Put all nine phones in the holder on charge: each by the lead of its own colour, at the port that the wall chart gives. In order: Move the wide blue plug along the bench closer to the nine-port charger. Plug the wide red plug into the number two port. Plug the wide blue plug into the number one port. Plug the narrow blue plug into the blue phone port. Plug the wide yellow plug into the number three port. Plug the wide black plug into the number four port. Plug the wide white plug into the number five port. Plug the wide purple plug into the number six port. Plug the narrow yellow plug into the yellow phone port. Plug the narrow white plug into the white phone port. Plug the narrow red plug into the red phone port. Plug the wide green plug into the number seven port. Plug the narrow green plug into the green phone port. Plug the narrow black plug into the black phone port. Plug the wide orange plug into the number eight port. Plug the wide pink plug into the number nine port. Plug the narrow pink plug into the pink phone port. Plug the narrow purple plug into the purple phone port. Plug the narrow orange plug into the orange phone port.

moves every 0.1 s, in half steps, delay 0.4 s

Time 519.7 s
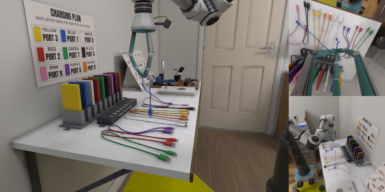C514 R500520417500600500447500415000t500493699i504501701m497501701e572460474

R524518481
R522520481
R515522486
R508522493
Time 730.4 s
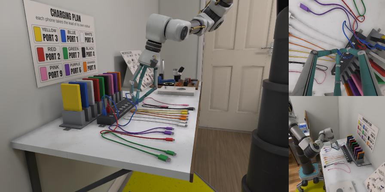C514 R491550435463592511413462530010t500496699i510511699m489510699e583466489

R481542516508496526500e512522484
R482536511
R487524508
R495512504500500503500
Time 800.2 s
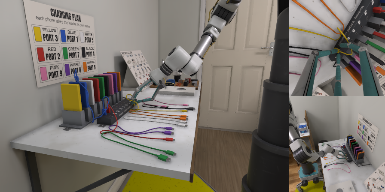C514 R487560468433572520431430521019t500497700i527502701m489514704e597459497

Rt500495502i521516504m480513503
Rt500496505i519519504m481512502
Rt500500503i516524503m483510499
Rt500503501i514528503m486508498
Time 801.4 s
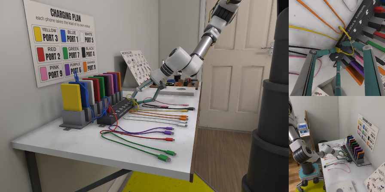C514 R488561469433572520431430520054t500491700i537506698m457532705e598458497

R484496501
R483500502
R483502502i514528502
R483506502
R484506505i515527502
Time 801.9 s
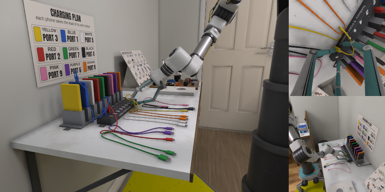C514 R488561469433572520431430520054t500491700i537506698m457532704e598458497

R486504509i515526502
R486502512i516525502
R485502514i516524502
Ri516523501
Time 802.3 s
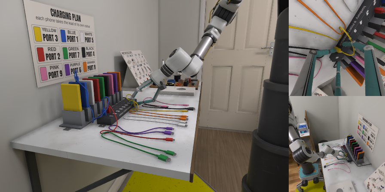C514 R488562469433571519431430520054t500491700i537508697m457532704e598459497

R486500509i517523501
hold
Ri513523502
Ri511523502
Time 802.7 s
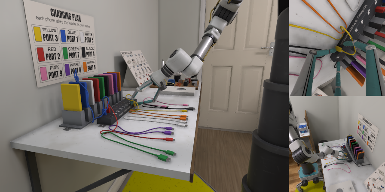C514 R488562470432571519431430519057t500491700i542509695m457532704e599459497

Ri508522502
Ri506522503
Ri504521503
R488496503i502520504
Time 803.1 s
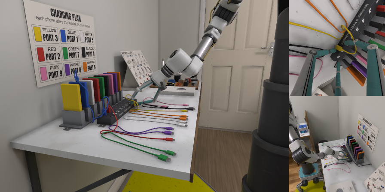C514 R488562470433571519431430519058t500491700i543510695m457532704e599459497

R493496502i500519504
R499494502i500519504
R502490501
R500484500i504519503
R504484495i510506502m499499499e494490505
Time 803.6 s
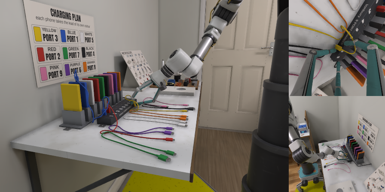C514 R488562470432571519431430519057t500491700i541509695m457532704e599459497

R505486494i509499502m497497498
Ri504498501m496497497
Ri500499500m496498497
Ri498500499
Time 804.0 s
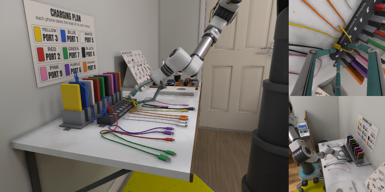C514 R488560470432571520432430520063t500491700i543528699m457532704e599458498

Rm498499498
Ri499501499
hold
Rt500480500i498499500m502499500
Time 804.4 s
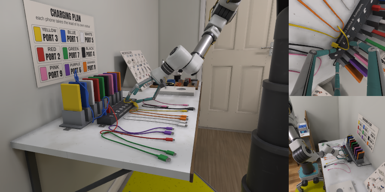C514 R488559469433571521432429521067t500491700i549527700m452529701e599457498

Ri493496500m507496500
Ri489494500m511494500
Ri490494500m510494500
Ri490494500m510494500
Ri490494500m510494500
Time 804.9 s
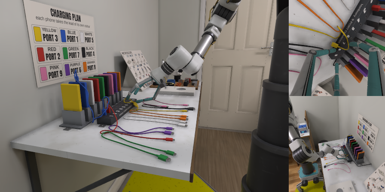C514 R488559469433571521432429521074t500474700i546526699m454526700e599457498

Ri490494500m510494500
Rt500509498i489494498m511494498
Rt500500499i499500500m501500500
Rt500497500i500500501m500500501
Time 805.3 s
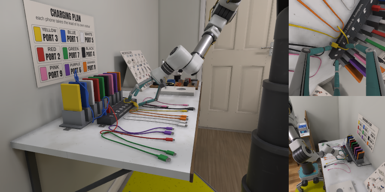C514 R488559469433571521432429521058t500471700i534519699m466519700e599457498

Rt500495501m499501501
hold
hold
hold
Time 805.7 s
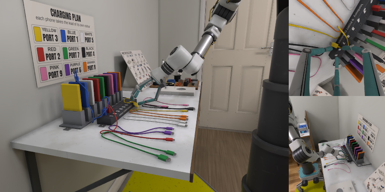C514 R488559469433571521432429521043t500474699i525515699m475515699e599457498

Rt500512501i512507500m489506500
hold
Rt500513500m491505500
Rt500510499
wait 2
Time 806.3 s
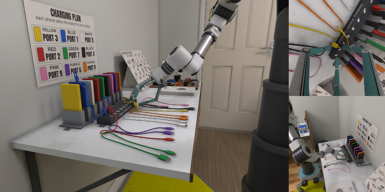C514 R488559469433571521432429521050t500478700i532518700m469518700e599457498

Rt500501500
hold
hold
R504492498497494488500
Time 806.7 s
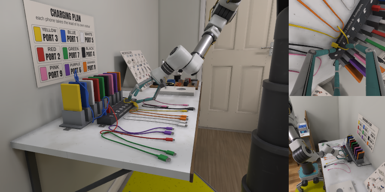C514 R488559469433571521432429521049t500491699i537521700m464521700e599457498

R505484496492486474500
R506478495490482463500
R508484496490480460500
R508494493490480460500
R505500496490480460500
R505506496491480458500
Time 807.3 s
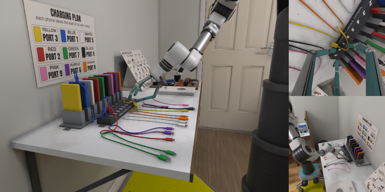C514 R489557468440579514423438518049t500491699i537521700m464521700e597452501

R502508497490480457500e422456501
R502510497490480457500e416460495
R501510496490482460500e416466489
R502508497493486472500
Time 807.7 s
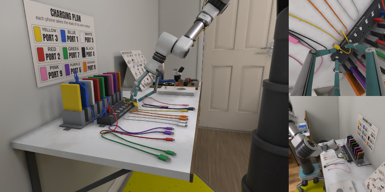C514 R491557467462592502408462510049t500491699i537521700m464521700e589443504

hold
hold
R504504498500500497500m501501500
hold
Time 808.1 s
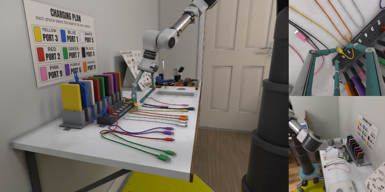C514 R492559466481598494402481502049t500491699i537521700m463521699e577437503

Rm501500501
Rt500505499i490494500m499500501
Ri485491500m510494500
Ri485491500m515491501
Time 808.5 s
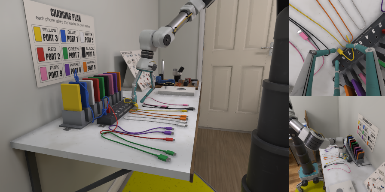C514 R493559466482598494402483501050t500491699i537521700m463522699e575437503

Ri487493500
hold
hold
hold
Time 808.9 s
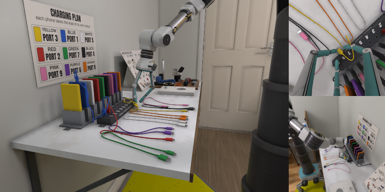C514 R493559466483598494401483501029t500496698i523513700m472516700e575437503

hold
hold
hold
Rm512493498
Rm509495499
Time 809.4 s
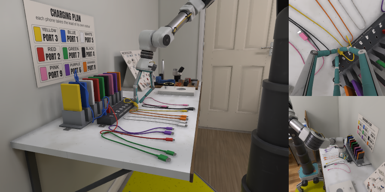C514 R493559466483598494401483501019t500496698i515509700m478513701e575437503

Rm505497499
Rm499501500
Rm498501500
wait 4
R501504496512512501500
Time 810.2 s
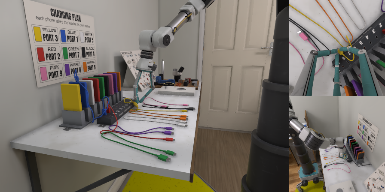C514 R493559466483598494401483501013t500496698i515509700m485509699e575437503

R497508490520524503500
R492510484529532504500
R491510486529534504500
R487510490524526505500
R488512496518518503500
hold
R497506500504504501500
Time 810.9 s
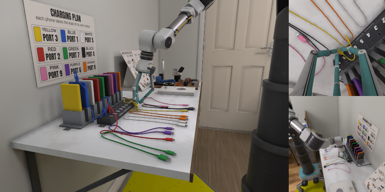C514 R491560465482598510403480514013t500496698i515509700m485509699e572442499

hold
hold
hold
Ri494496499m506497500
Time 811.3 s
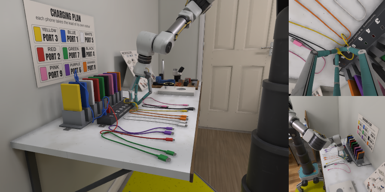C514 R489562465482596519405478520013t500496698i515509700m485509699e569445497

hold
Ri496497500
Ri496498500m503498500
Ri495498500m505498500
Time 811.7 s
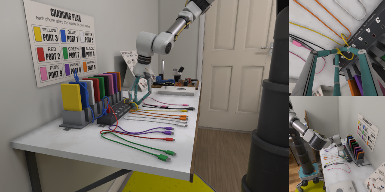C514 R489562465482596519405478521011t500496698i514508700m486508699e568446496

Ri493498499m506497499
Ri492498498m508497498
Ri492498497m509497497
Ri492499496m510498495
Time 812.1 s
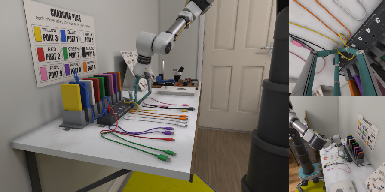C514 R489562465482596519405478520006t500496698i511505700m489506701e568446496

hold
hold
hold
R506496499
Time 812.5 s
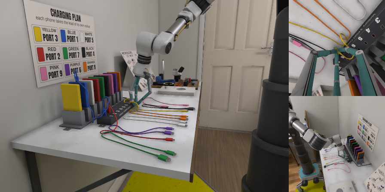C514 R489562465482596519405478521005t500496698i510505699m489506700e568446496

R510490497
R512484497
R514482498i499501501m502499500
R511488498i498502501m503499500
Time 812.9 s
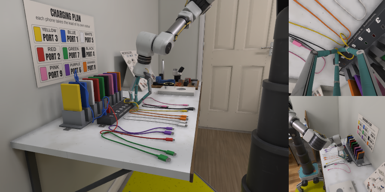C514 R489562465482596519405478520005t500496698i510505699m489506699e569446497

Ri497502502m504499501
Ri495501500m506498499
Ri493499499m507498498
Ri492498496m508498496
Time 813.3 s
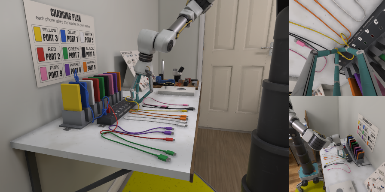C514 R491559464482596519405478520006t500496698i511506700m489506700e570444498

R502502501500500503500
R505504504501500516500
R509506504502500531500
R512508504502500544500i500501500m503499499e565520513
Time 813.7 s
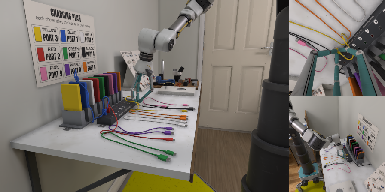C514 R491559464482596519405478521005t500496698i510506700m489506701e570444498

R511508506501500548500m505499498
R509510504501500548500m506499497
R509512504501498548500i497500500m508499497
R509512504503498550500i495499500
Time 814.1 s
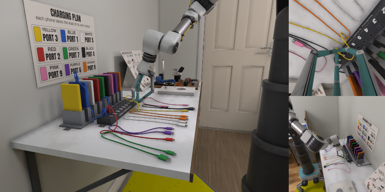C514 R491559465465591521410461520006t500496698i510506700m489506700e577446499

R508512503503498550500i491499499m508498498
R502510504502498547500
R496510505503498540500e526532485
R491506506501498526500
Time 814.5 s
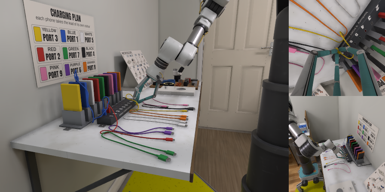C514 R490560466441578522425437520006t500496698i513506701m491506699e589452500

R486504505
R486502505
R484502505500500503500i497502498m502500500
Ri495503496m502502500
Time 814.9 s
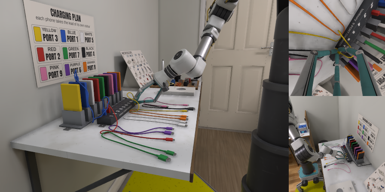C514 R489560467427564523438424518006t500496698i511505701m490507700e595457497

Rt500500501i493503496m503506502
R489500504i490502495m503510503
Ri488500497m504515504
Rt500501499i486497498m504518504
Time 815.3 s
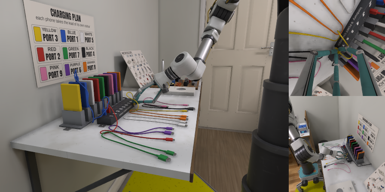C514 R488560467425563522440422518006t500496699i512507699m490501698e595458497

hold
hold
Ri511506500m490506500
Ri510506498m490506498
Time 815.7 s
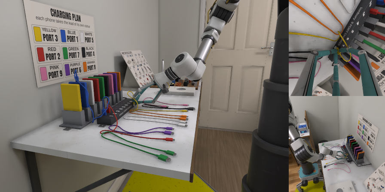C514 R488560467426563522440422518006t500496699i510509699m489502700e595458497

Ri509505497m490506498
Ri506503499m494502499
Rt500502500i501500501m500499501
Rt500503500i498499502m502498502
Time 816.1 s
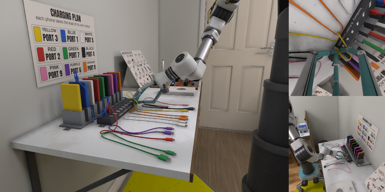C514 R487560467426563522440422518017t500495699i516512699m482507700e595458497

Rt500504500m504498501
Rt500505500
Rt500505499
hold
